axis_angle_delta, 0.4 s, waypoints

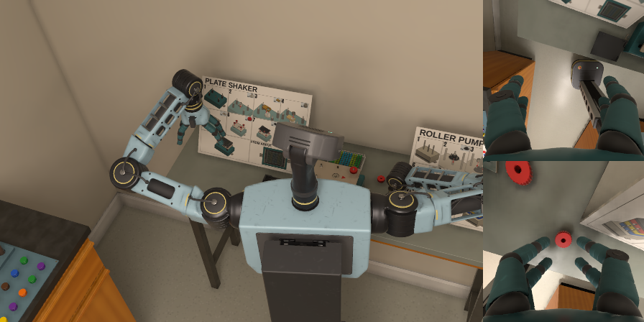R 316 -260 26, 0 0 -100, 13 -99 0, 38, tips 19 -27 131, 19 27 131, -19 26 131, -19 -26 131. L 379 346 345, 0 0 -100, 0 -100 0, 112, tips 19 66 131, 19 -66 131, -19 -66 131, -19 66 131. Base. Camera -830 -96 1638, 64 17 -75, 12 -98 -12

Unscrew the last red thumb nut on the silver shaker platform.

right position: 3.3 3.0 3.9; rotation: 0.00 0.00 -1.00 42.5; gripper: 3.8; thumb: 0.0 0.0 0.0; index: 0.0 0.1 0.0; middle: 0.0 0.1 0.0; ring: 0.0 -0.1 0.0
left position: 0.0 0.0 0.0; rotation: -0.01 -0.87 0.48 0.1
base: 0.0 0.0 0.0
